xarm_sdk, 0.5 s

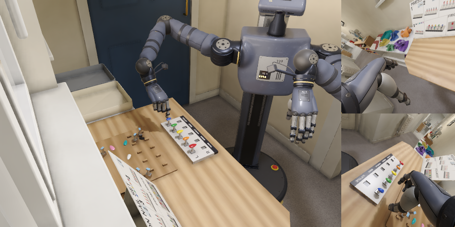R 290 -473 117, 0 0 -100, 68 74 0, 45, tips 16 5 125, 15 86 126, 7 44 74, -10 40 66, -21 39 59. L 527 25 277, 0 0 -100, -100 0 0, 96, tips 15 12 123, 21 -106 124, 4 -106 125, -13 -107 122, -28 -104 102. Base. Camera 1306 -228 873, -79 -16 -59, -18 98 -2
right.set_servo_cartesian([290.1, -472.7, 117.2, 179.8, 0.1, 137.5])
right.set_gripper_position(395)
right.move_thumb(15.5, 5.4, 124.8)
right.move_index(15.2, 86.0, 125.6)
right.move_middle(6.7, 43.9, 73.7)
right.move_ring(-9.6, 39.8, 65.6)
right.move_little(-21.1, 39.1, 59.5)
left.set_servo_cartesian([526.5, 24.5, 276.7, -180.0, 0.0, -90.0])
left.set_gripper_position(850)
left.move_thumb(15.1, 12.0, 123.1)
left.move_index(21.1, -105.7, 124.2)
left.move_middle(4.0, -106.2, 125.3)
left.move_ring(-12.5, -106.9, 121.6)
left.move_little(-28.1, -104.4, 102.2)
base.move(0.0, 0.0, 0.0)

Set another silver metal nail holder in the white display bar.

right.set_servo_cartesian([360.2, -545.8, 117.8, 180.1, 0.2, 160.8])
right.set_gripper_position(160)
right.move_thumb(15.5, 24.2, 124.8)
right.move_index(15.2, 68.6, 125.6)
right.move_middle(6.6, 43.9, 73.4)
right.move_little(-20.9, 39.1, 59.4)
left.set_servo_cartesian([527.1, 24.0, 276.3, -180.0, 0.0, -90.0])
